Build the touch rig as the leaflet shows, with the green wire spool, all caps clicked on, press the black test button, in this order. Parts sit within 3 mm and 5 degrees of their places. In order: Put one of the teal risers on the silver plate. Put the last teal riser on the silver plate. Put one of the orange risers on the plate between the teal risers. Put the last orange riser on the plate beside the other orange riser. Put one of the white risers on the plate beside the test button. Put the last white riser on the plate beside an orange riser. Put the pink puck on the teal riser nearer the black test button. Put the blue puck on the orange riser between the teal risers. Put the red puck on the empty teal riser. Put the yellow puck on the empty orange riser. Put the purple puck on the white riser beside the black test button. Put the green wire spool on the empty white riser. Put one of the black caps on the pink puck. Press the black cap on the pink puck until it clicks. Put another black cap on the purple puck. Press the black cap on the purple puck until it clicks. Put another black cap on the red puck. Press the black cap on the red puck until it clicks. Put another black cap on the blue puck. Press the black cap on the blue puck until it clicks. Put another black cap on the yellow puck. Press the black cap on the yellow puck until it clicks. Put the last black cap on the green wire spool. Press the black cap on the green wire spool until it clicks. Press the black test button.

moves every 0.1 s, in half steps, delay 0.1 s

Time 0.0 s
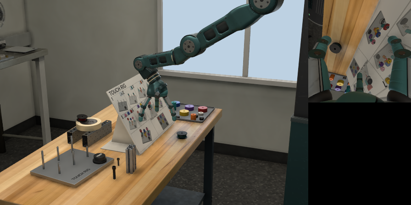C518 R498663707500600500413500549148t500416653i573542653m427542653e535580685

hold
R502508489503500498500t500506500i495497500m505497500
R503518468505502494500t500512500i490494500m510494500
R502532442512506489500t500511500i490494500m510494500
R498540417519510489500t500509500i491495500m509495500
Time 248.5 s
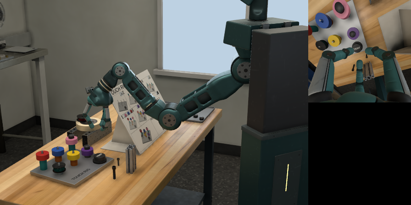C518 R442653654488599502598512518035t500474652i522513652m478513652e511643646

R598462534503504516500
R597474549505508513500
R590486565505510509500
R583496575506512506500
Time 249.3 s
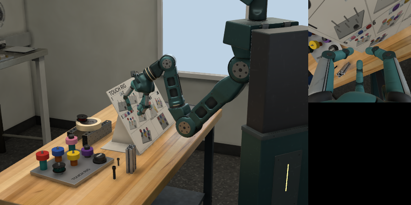C518 R476646679473596512596526507036t500474652i523513652m477513652e530657660

R557520593502516495500
R557520593502516495500
R557522593500518494500
R557522593497518492500
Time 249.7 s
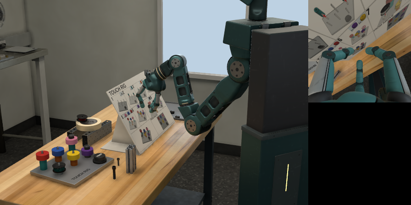C518 R489650699477596517597524496036t500474652i523513652m477513652e540659669

R559520592497516492500
R560522589497514491500
R562522589495516491500
R564520588495516491500
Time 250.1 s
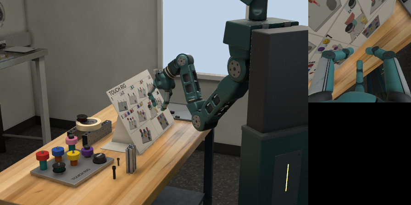C518 R504656721486598516597517482036t500474652i523513652m477513652e548658677

R566518588495514491500
R568518587493514492500
R567520585492516494500
R569520584492516494500
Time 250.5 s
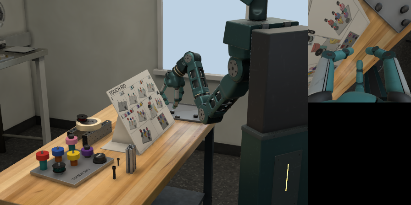C518 R519660740494599511595509470036t500474652i523513652m477513652e555654686

R569520584494514494500
R569522584494514496500
R565524586492514496500
R563526586492514496500
